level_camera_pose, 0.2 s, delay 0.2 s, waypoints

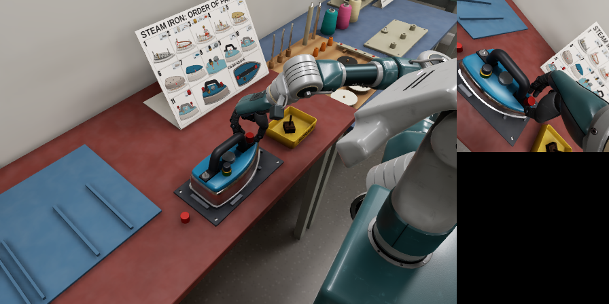R 53 601 631, 0 100 0, -91 0 42, 28, tips 15 26 124, 24 68 125, 6 68 126, -10 40 66, -21 39 59. Base. Camera 707, 0 72 69, 100 0 0
R513650408500600500409500542028t500500500i500500500m500500500r500500500l500500500 B500500500

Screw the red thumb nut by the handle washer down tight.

R514650408500600500409500542015t500506500i500492500m500491500
